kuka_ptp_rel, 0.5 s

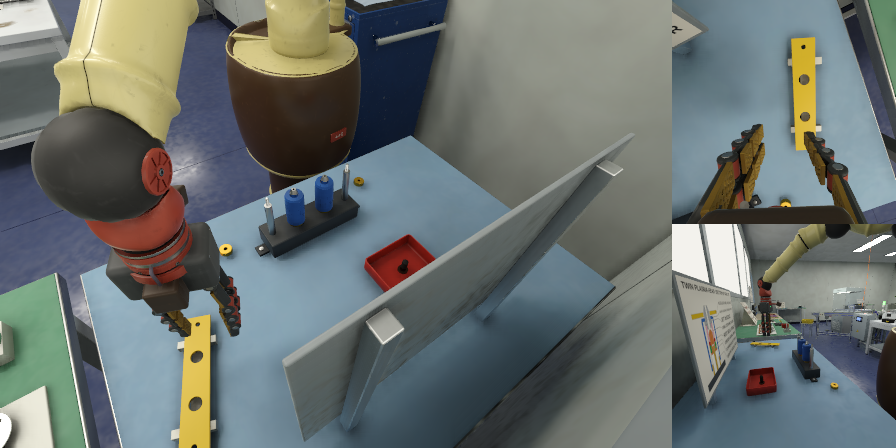R joints 48 46 19 58 0 58 -19, 534 -561 934, 0 1 -100, -49 -87 -1, 53. Torso joints 258. Camera 785 -570 1377, -46 45 -76, 67 74 4

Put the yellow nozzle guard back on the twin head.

PTP_REL {A1 1.27, A2 12.76, A3 -4.42, A4 -11.68, A5 0.04, A6 3.55, A7 -1.77}
